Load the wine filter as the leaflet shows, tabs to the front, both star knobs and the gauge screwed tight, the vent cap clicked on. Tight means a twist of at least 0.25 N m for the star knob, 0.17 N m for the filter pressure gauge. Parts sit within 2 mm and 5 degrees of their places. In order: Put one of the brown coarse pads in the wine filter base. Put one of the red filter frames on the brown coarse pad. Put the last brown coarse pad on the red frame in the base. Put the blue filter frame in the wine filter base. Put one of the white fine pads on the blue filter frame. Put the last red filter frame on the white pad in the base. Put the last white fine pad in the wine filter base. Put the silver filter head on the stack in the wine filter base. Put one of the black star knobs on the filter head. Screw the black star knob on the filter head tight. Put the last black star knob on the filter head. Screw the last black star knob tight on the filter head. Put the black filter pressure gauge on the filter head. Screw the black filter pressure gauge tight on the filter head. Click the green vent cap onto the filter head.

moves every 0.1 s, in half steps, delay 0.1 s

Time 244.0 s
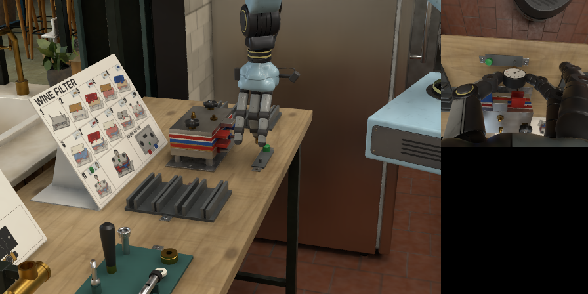C524 R521646614499600500468500405042t500466675i530595676m500532677r470598675e544481552

R444416530r500498501e506486460
R423438541e483508480
R408462552e464528498
R400482558e448544513
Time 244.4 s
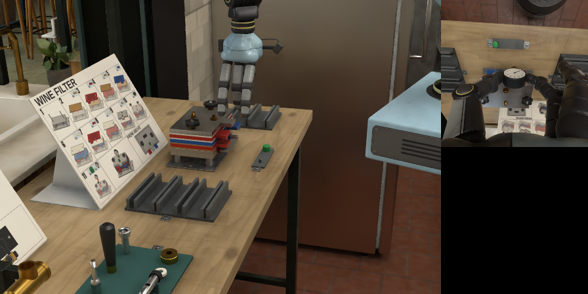C524 R507632621500600500468500405042t500466675i530594676m500532677r470596676e542481548

R396496557e443554522
R396500557e446558527
R405504552e452556527
R420506544e460550526
